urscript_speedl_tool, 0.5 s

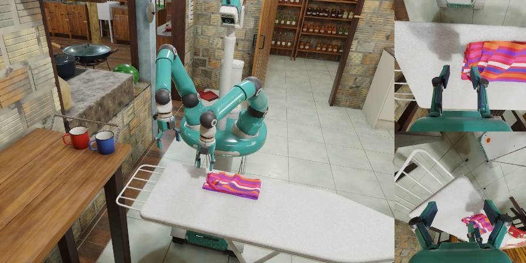R -97 751 1177, 14 98 -16, 76 0 65, 96. L 71 783 1062, 0 100 0, 97 0 -25, 46. Camera 1737, 2 50 87, 100 -5 0

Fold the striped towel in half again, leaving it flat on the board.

speedl(in_tool([0.000, 0.000, 0.000, 0.00, 0.00, 0.00]), a=5) # right
rq_move(1) # right
speedl(in_tool([0.003, 0.081, -0.045, 0.00, 0.00, 0.00]), a=5) # left
rq_move(134) # left
